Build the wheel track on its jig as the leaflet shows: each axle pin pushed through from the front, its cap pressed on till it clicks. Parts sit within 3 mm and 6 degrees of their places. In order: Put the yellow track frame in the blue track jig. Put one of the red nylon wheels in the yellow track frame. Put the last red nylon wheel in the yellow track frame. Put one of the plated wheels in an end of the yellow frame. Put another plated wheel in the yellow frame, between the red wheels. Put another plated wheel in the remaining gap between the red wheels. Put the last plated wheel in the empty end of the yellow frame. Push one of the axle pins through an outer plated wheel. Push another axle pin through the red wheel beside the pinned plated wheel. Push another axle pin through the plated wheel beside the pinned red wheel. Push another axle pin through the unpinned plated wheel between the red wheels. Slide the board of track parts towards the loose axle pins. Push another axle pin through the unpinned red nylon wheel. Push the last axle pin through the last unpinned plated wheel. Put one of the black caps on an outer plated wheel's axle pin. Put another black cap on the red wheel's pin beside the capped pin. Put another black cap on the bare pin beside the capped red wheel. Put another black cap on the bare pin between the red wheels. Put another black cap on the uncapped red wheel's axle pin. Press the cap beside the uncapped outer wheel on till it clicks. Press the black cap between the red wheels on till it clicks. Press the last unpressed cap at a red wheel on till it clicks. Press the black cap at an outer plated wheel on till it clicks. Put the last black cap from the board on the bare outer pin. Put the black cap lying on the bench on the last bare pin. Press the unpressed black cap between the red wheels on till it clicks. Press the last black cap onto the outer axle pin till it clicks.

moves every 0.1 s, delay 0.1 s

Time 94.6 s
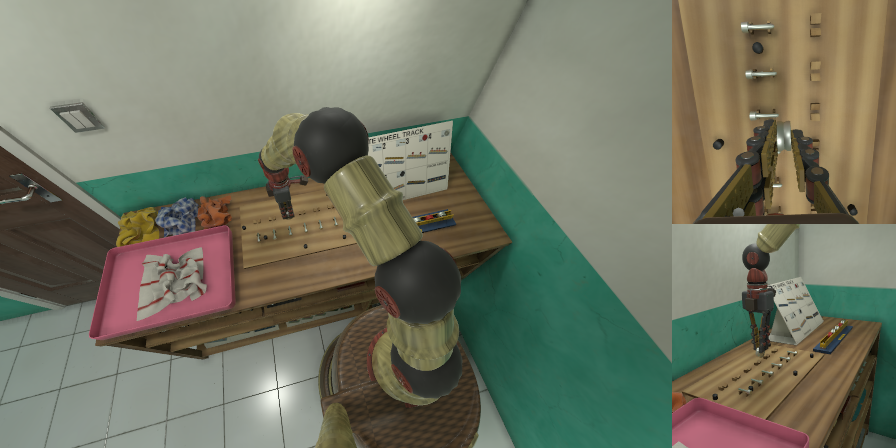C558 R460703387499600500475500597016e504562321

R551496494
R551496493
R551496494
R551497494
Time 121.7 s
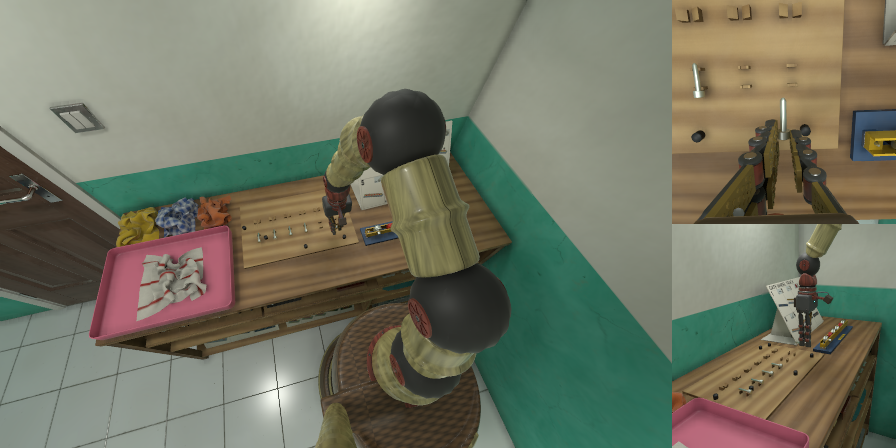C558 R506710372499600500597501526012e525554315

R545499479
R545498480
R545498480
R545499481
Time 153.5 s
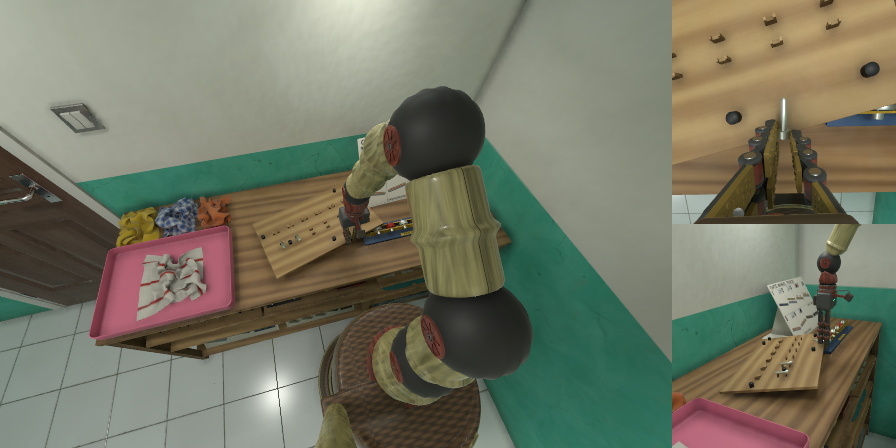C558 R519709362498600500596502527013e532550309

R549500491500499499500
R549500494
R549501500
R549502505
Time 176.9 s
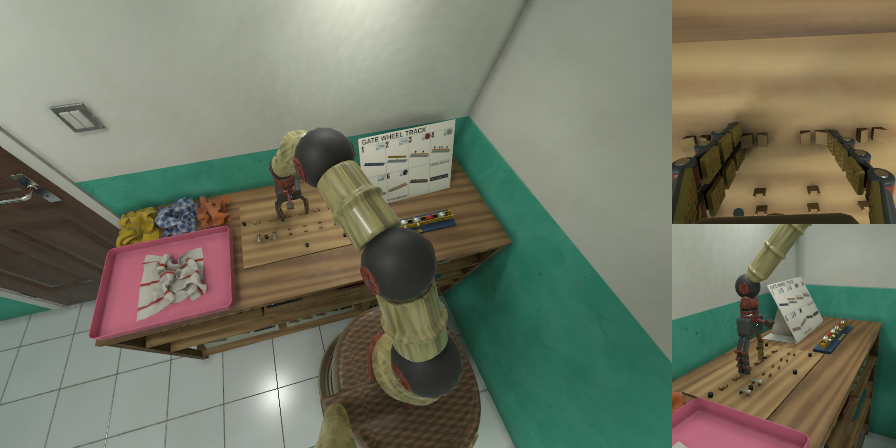C558 R457726400500600501597499525092e497583334

hold
hold
hold
R501500499
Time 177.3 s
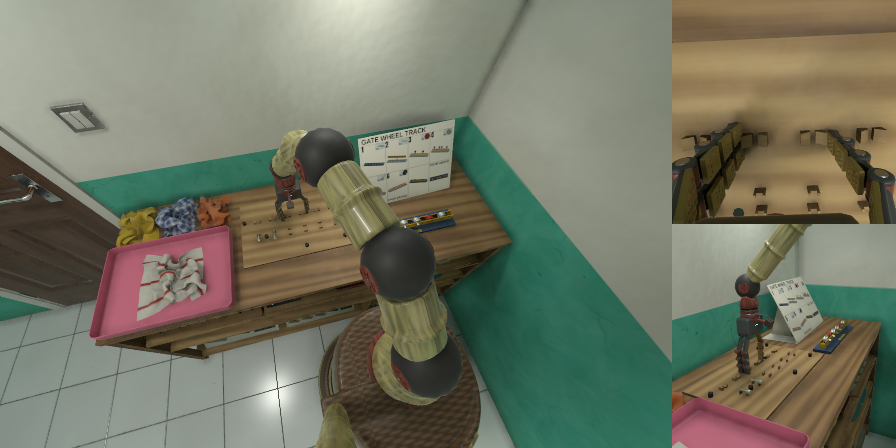C558 R456726401500600500597500525095e496584335

hold
hold
hold
hold
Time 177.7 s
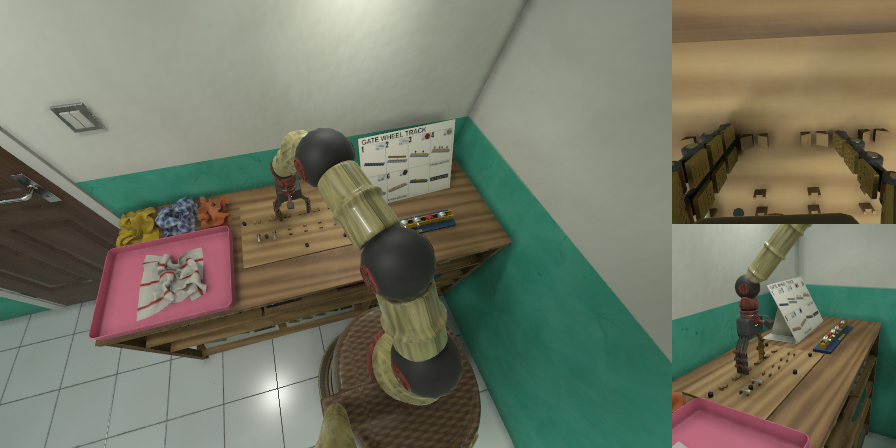C558 R456726401500600500597500525106e497584335

hold
R501493499
R501487499500500500503
R500480498
R500477495500500500463
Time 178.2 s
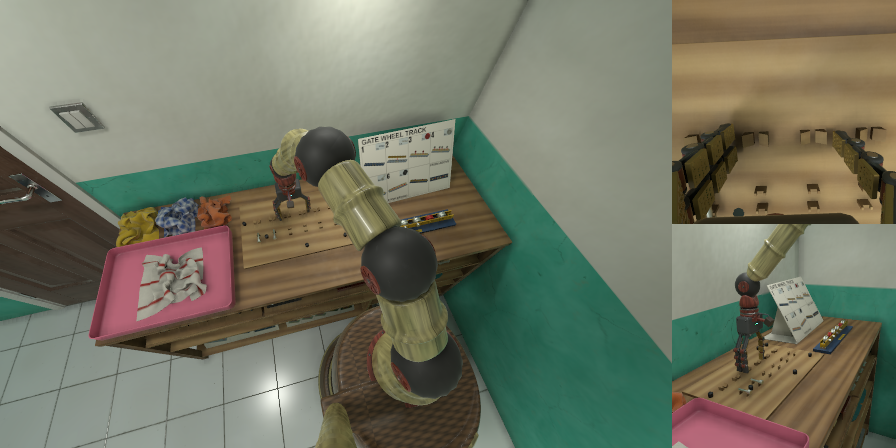C558 R456723401500600500597500525106e497581333

R495473489
R491471481500500500460
R486474474500500500460
R484479469499499500460
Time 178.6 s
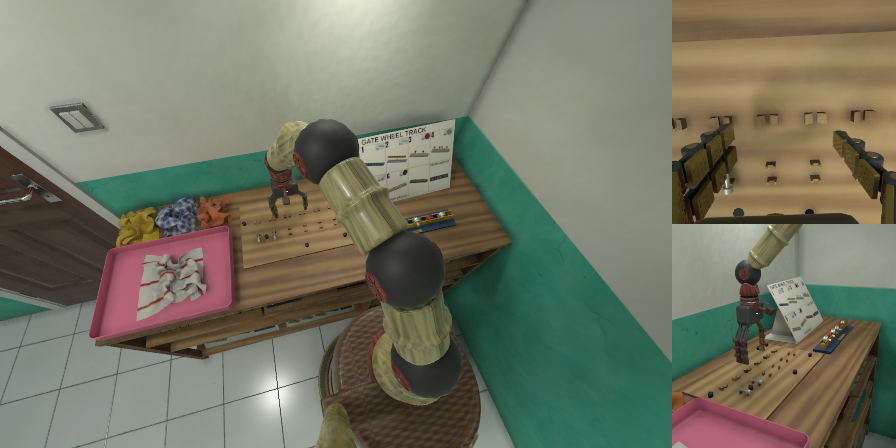C558 R453712395499600500597501525100e497572326

R483490465499499500460
R482498463499499500460
R483504463499499500460
R485505467500499500460
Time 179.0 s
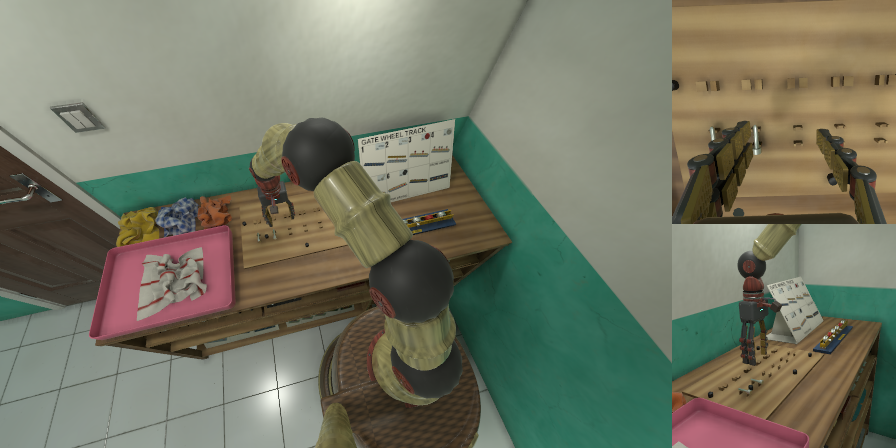C558 R445709380500600500596500527064e493568319

R490510474500499500461
R493514484
R497518492499500501500
R500519497
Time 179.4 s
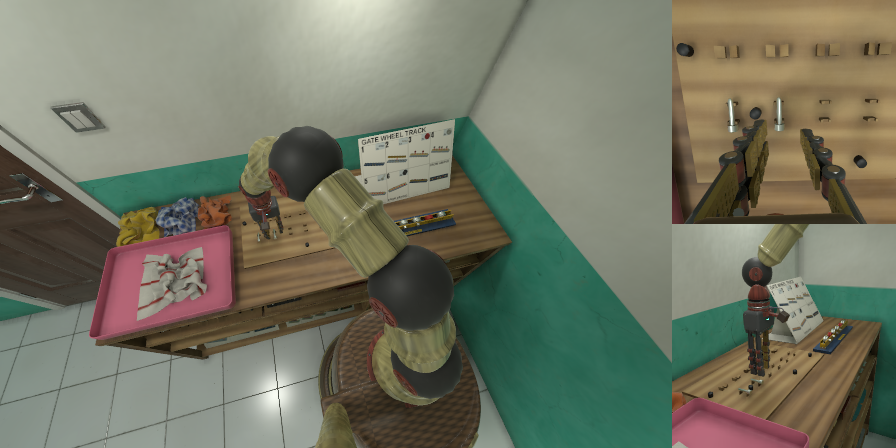C558 R440715371500600500596500527028e490570317

R502516499
R501512499
R501507499
R501504498
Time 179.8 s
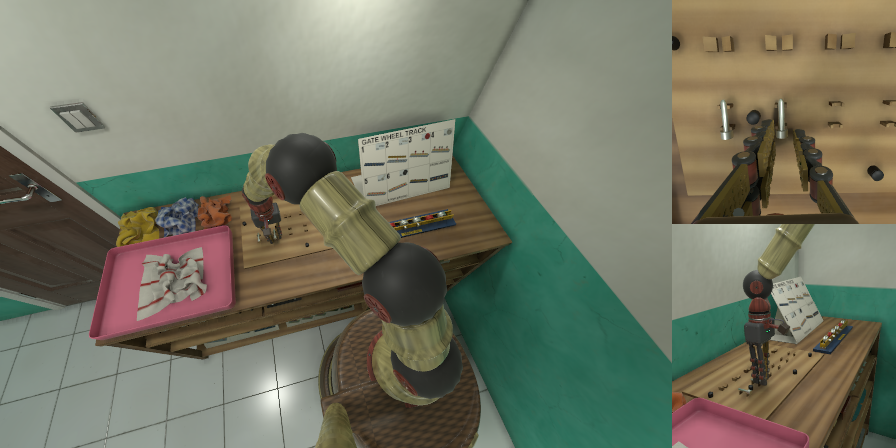C558 R440722370499600499596501527021e488574319

hold
R501499500
hold
hold
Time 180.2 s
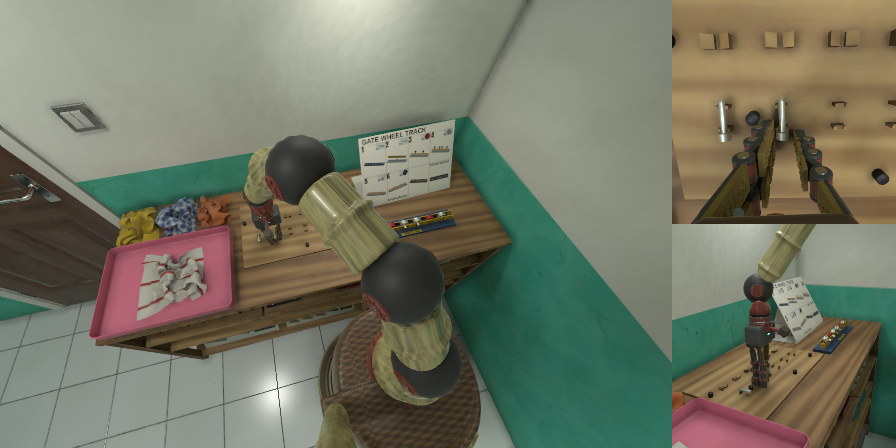C558 R440723371499600499596501527021e488575319

R500498499
R500498498500500500490
hold
R501498499
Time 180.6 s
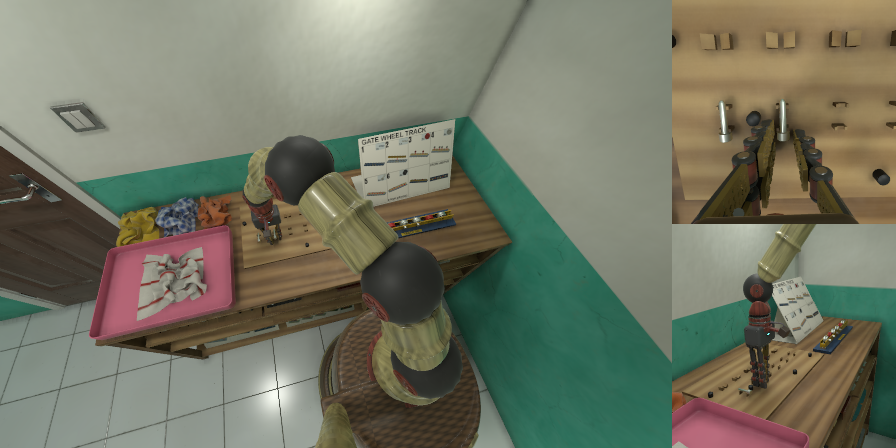C558 R440723370499600499596501527021e488575319

hold
hold
hold
hold
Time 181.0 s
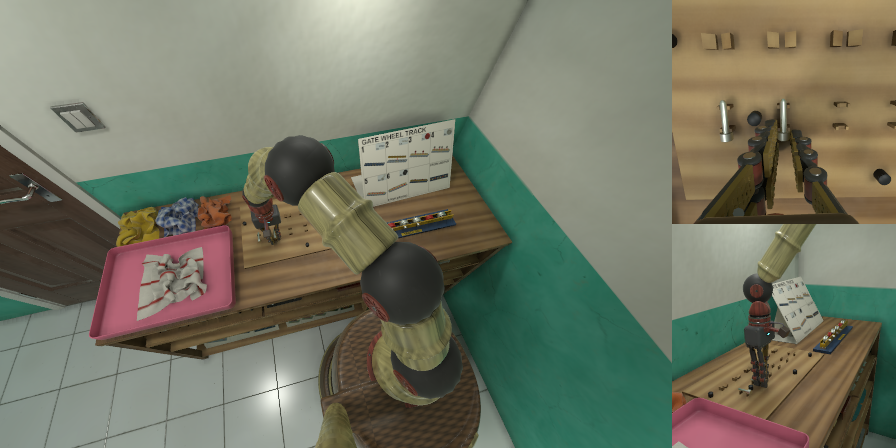C558 R440723370499600499596501527013e488575319

R501498499500500500497
R501498499500500500497
R501498500500500500497
R502498500500500500497
hold
R501498499
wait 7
R502497499
R502496499
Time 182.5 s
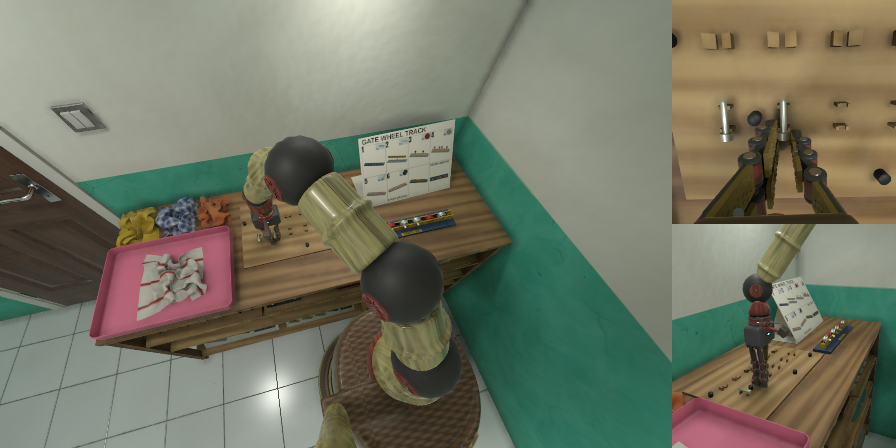C558 R440723370500600499596501527013e488575319

hold
hold
R501497500
hold
hold
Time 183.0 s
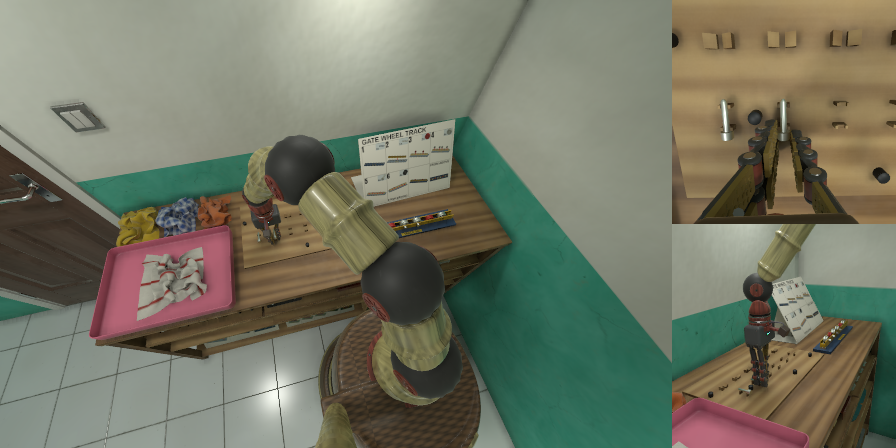C558 R440723370499600499596501527013e488574319

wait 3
R501497499
R501495499
R501494499
R501494499
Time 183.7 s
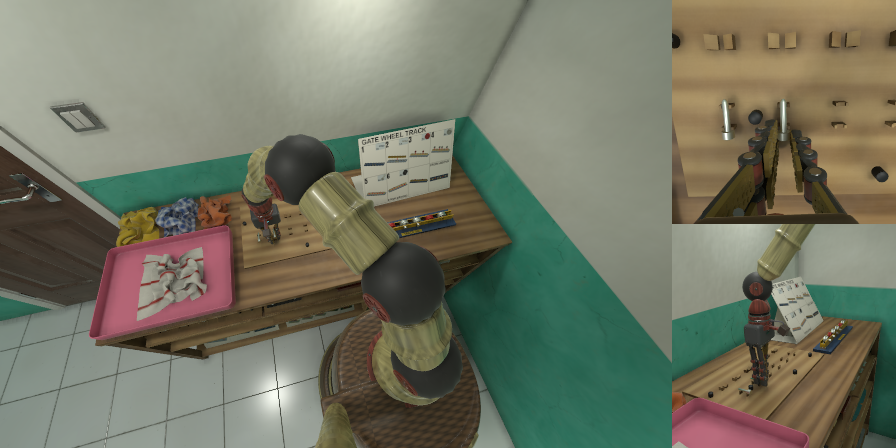C558 R440722370499600499596501527013e488574318

R501494499
R501495500
R501496500
hold
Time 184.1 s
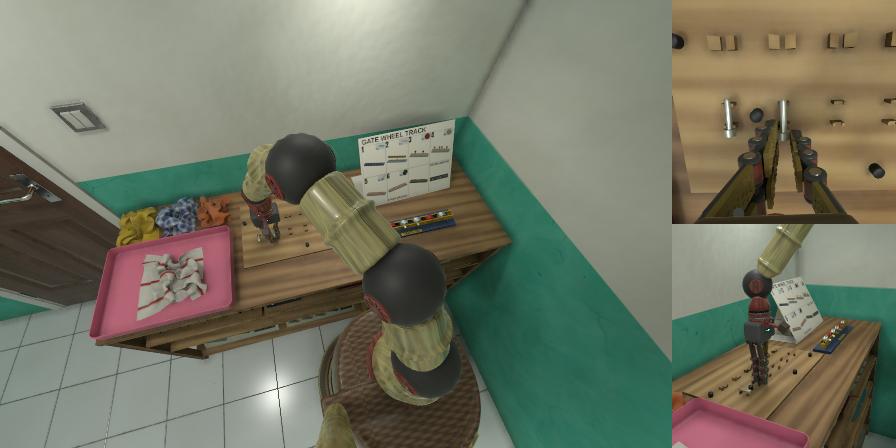C558 R440720370500600499596501527013e488573318

hold
hold
R501494499501500500493
R502489499
R502482499
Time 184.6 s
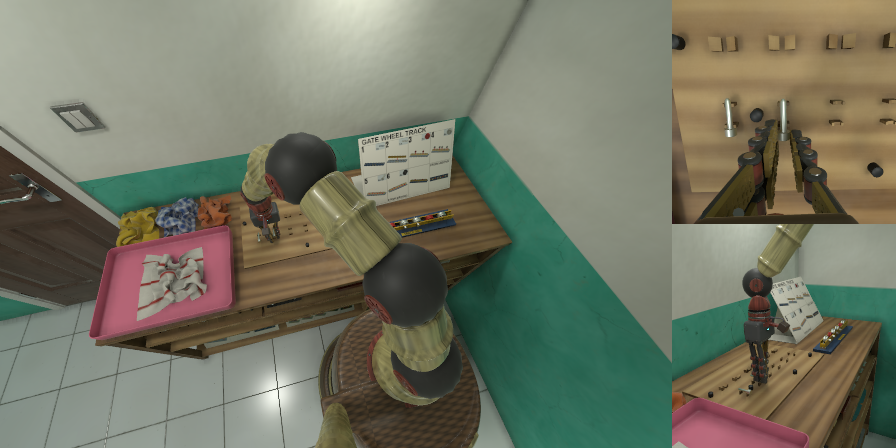C558 R440718370500600500596500527013e489571317

R504478499
R512480498
R524485496499500500500
R537490495
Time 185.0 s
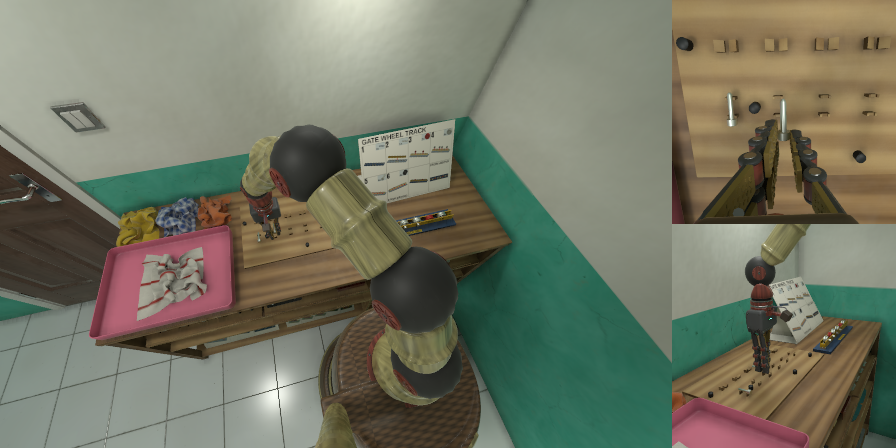C558 R445711370499600500596501527012e494565315

R548495494
R552498493
R552499493
R552498493
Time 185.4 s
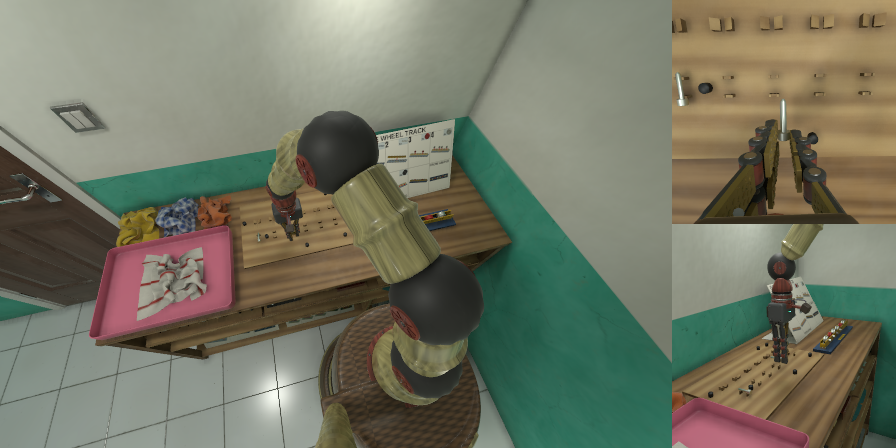C558 R466710367498600500596502527012e505559313

R553499492
R553498492
R553498492
R552498493
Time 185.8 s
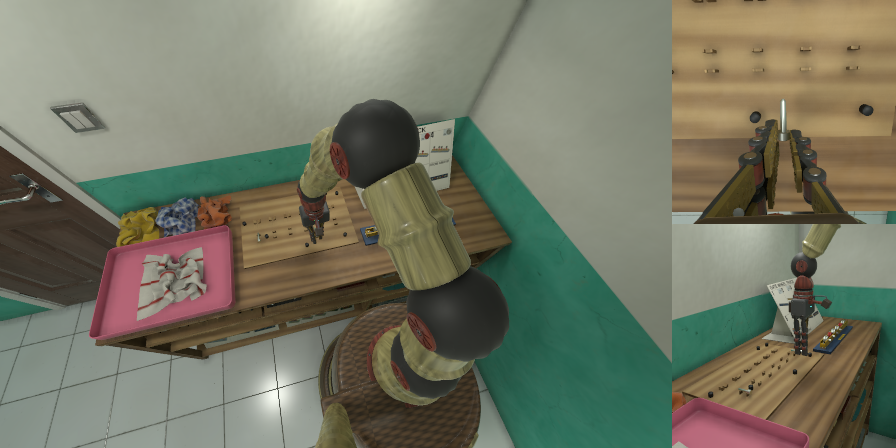C558 R488710364498600499596502528012e516554311

R552498493
R552498494
R553498494
R553499494
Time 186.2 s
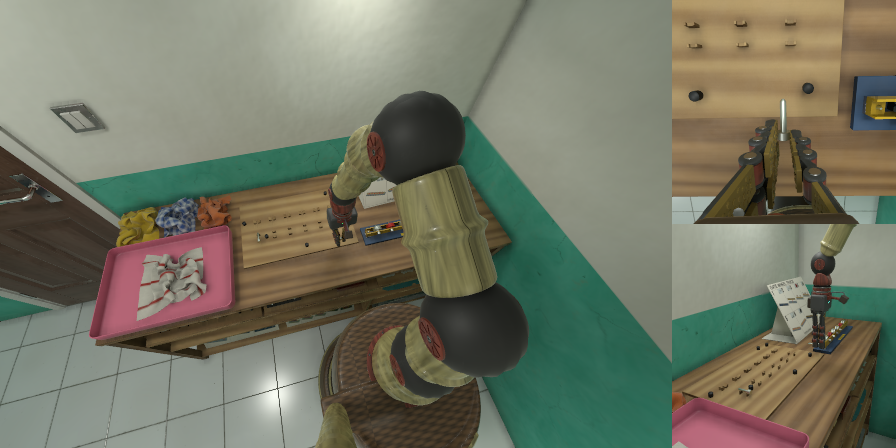C558 R510710361498600499596502527012e527551309

R553499494
R553499495
R553499497
R553499501
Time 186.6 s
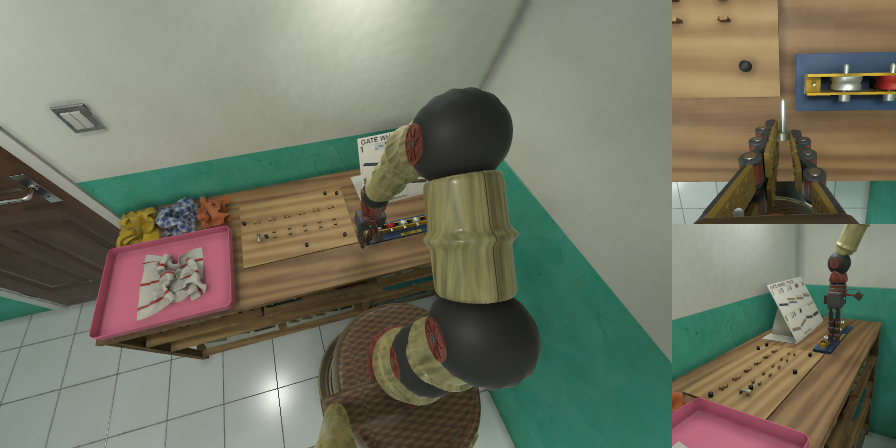C558 R532710359498600499596502527012e538550308

R553500505
R552501509
R552502512
R552503514
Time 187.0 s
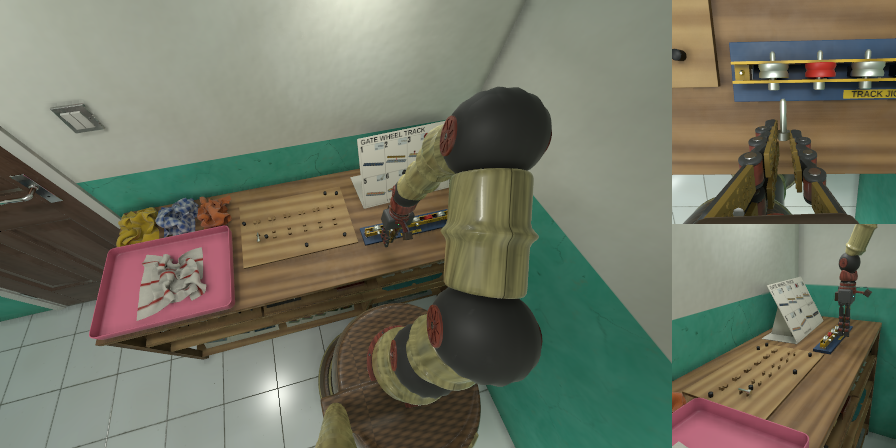C558 R555711363498600499596502527012e549551311

R551503513
R551502513
R550502512
R547502511
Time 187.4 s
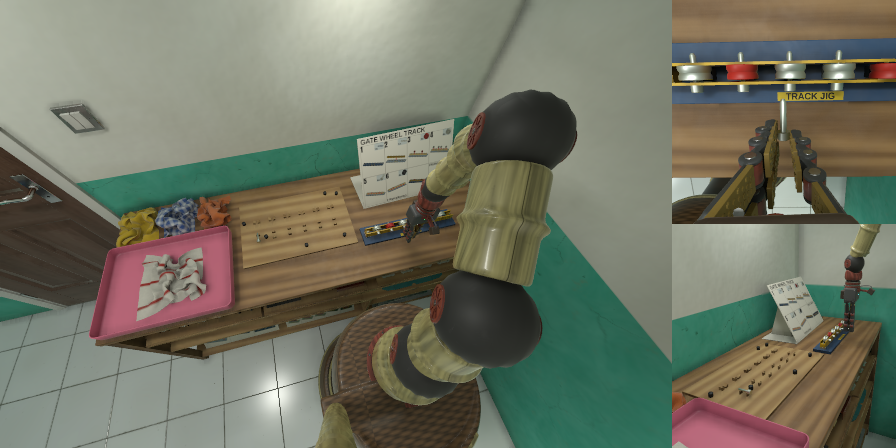C558 R576713368498600499596502527012e561555315

R542502511
R537502511
R531503509
R525506507
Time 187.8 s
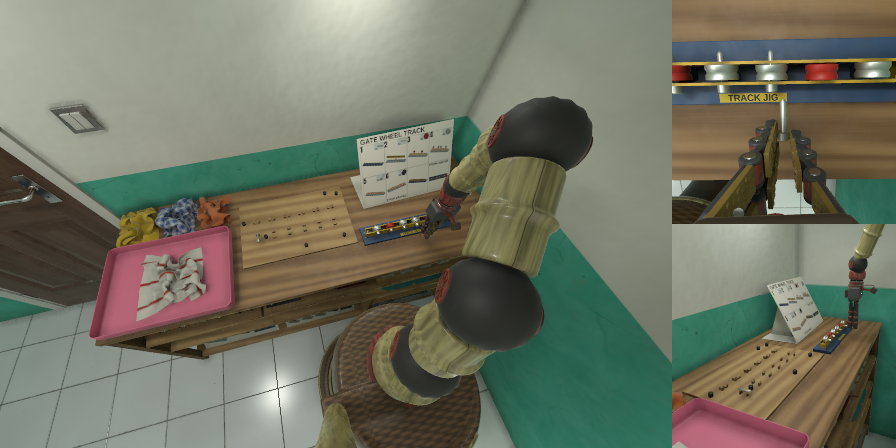C558 R593715372498600499596502527012e569559318

R519509506
R513509505
R508506505
R503503504
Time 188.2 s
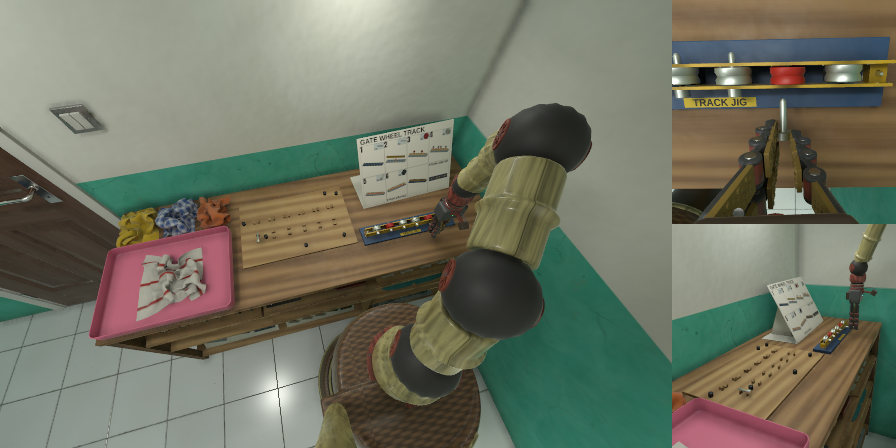C558 R599719375499600499596501527012e573564321

R500500503
R499499501
hold
hold
hold
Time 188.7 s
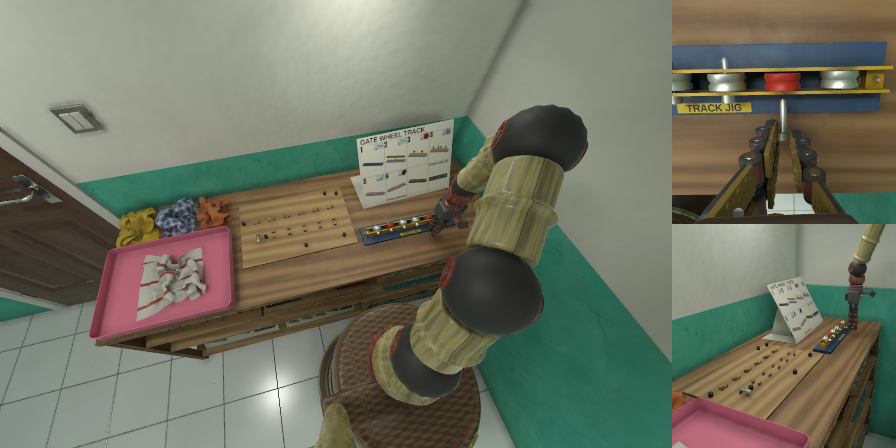C558 R599720376499600499596501527012e573564322

hold
hold
R498498499
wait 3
R499498499
R499496499
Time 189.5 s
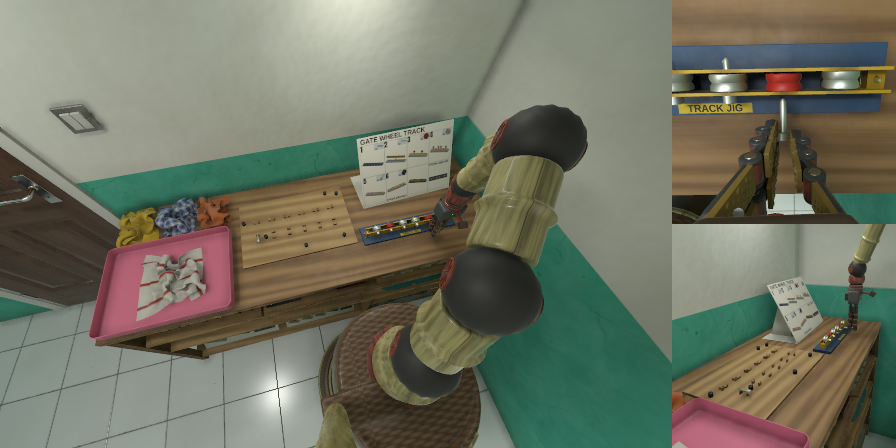C558 R599720376499600499596501527012e573564322

R499496500500499500500
R499497501
R499498502
R499498502
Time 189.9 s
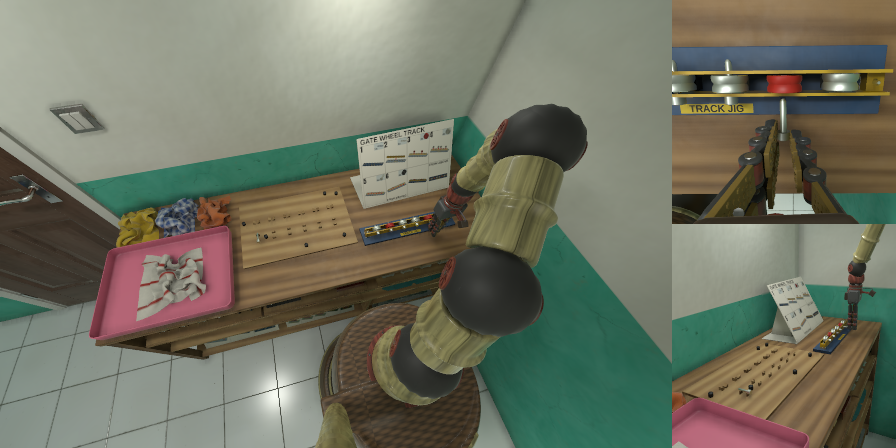C558 R599719377499600499596501528012e573564322

R499498502
R498498502
R498498502
R498498503501500500500
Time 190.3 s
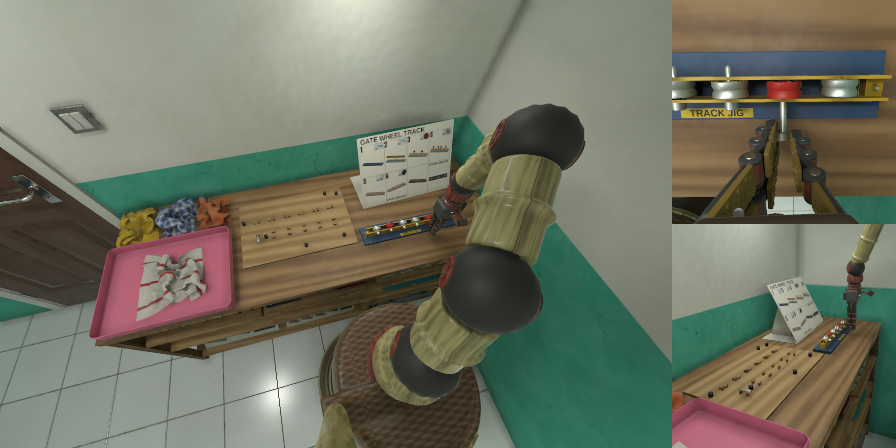C558 R598719378499600499596501528012e573565323

R498498505
R497498505
R498498504
R498498502
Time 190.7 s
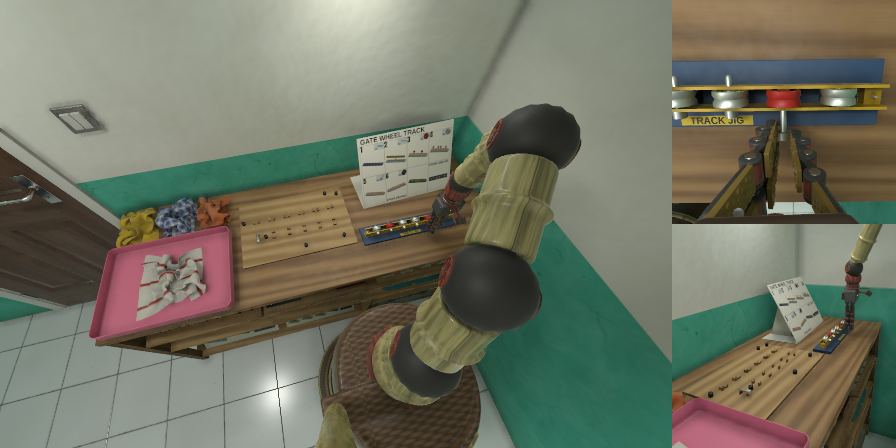C558 R598719380499600500596501528012e572565323

R498498502
R498498503
R498497503
R498497502
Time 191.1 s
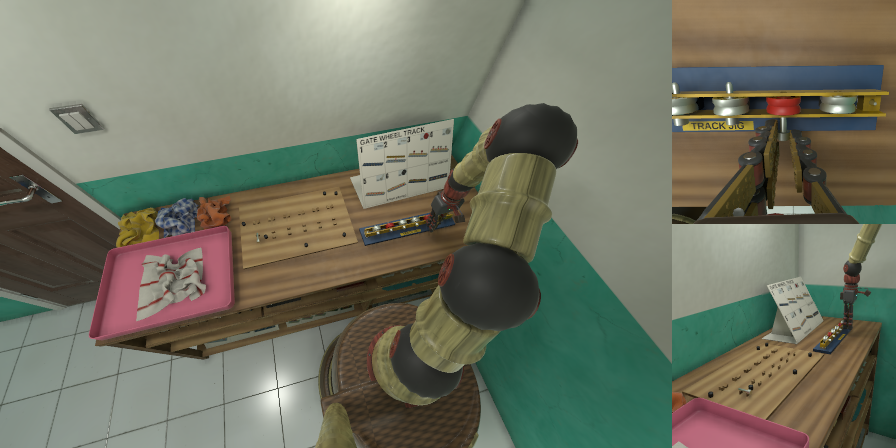C558 R597719382499600499596501528012e572566324

R498497501
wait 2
R499498499
hold
R499498499500500500500
hold
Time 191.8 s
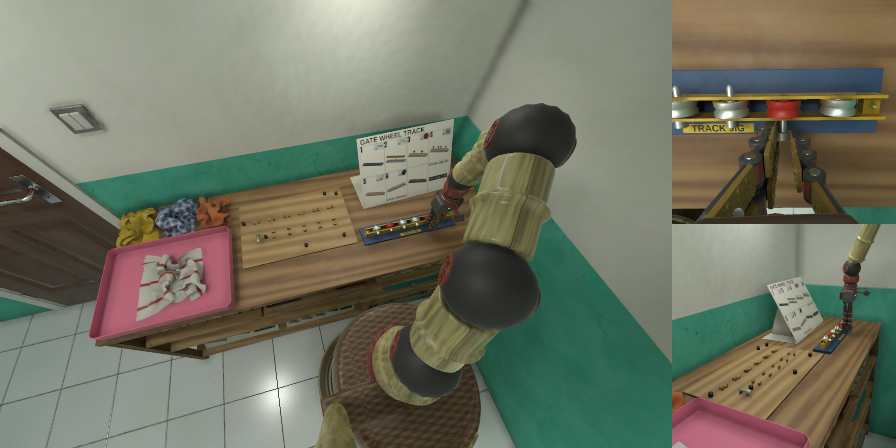C558 R597719382499600500596501528012e572566325

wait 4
R499498499500500500514
R499498499500500500511
hold
hold
hold
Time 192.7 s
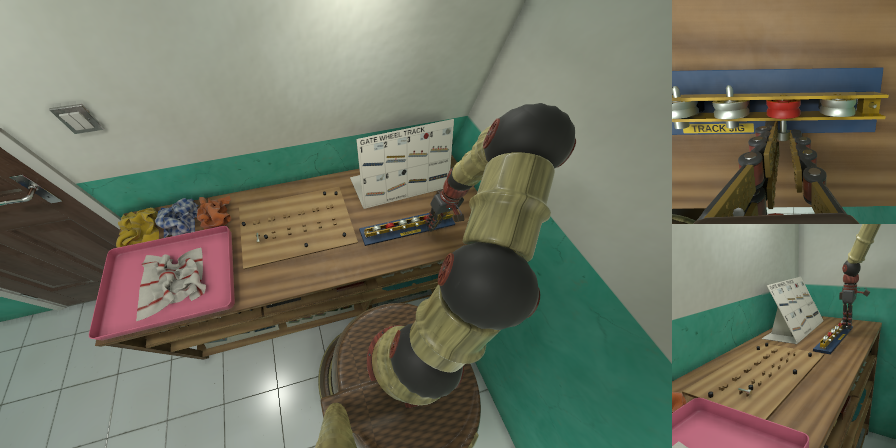C558 R597719382499600499596501528015e572566325

hold
hold
hold
R500498498
R500498497
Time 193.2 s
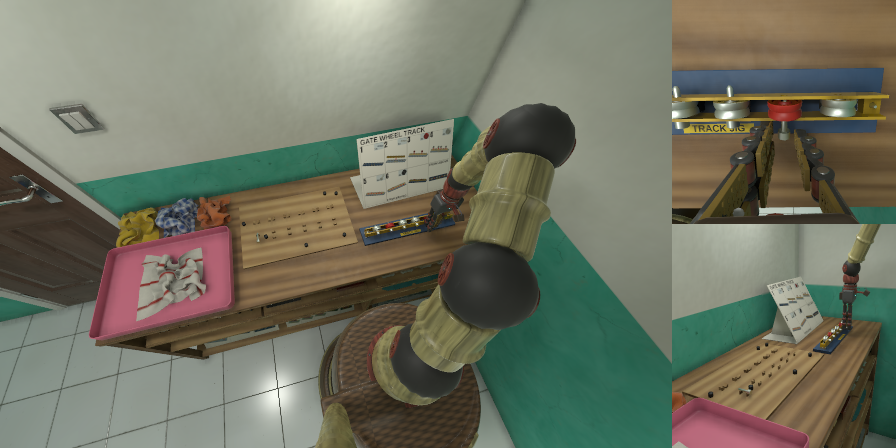C558 R597719382499600499596501528023e572566325

R501498495
R501498494
R500499493
R500499493
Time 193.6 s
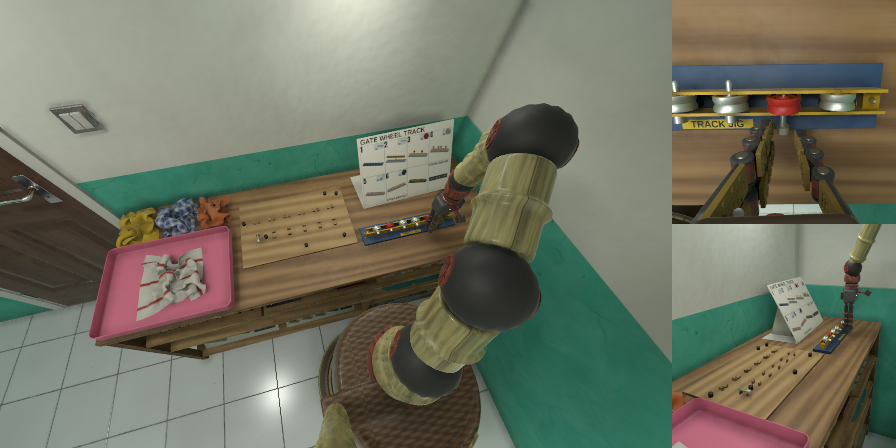C558 R598719380499600499596501528023e572565324

R501499493
R501499493
R501500493
R501500494
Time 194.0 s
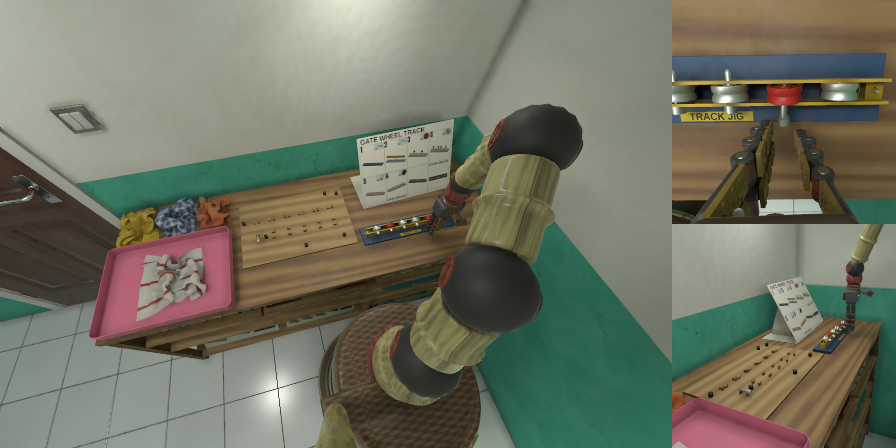C558 R599720378499600499596501528023e573565323

R501499494
R502499495
R504499498
R505499499
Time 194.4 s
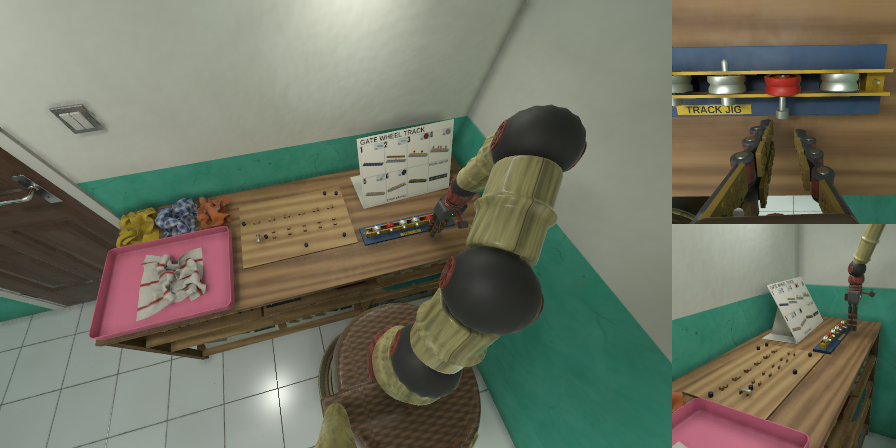C558 R600720376499600499596501528023e574565322

R506498500
R505498501500501500500
R505498501500503500500
R504498501
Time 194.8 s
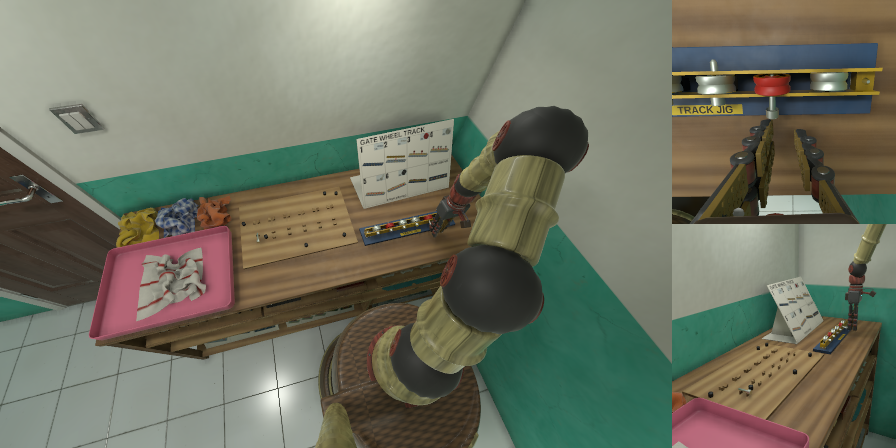C558 R602720377499600499597501526023e575565323

R501498501
R499498502
R498499503
R498499504
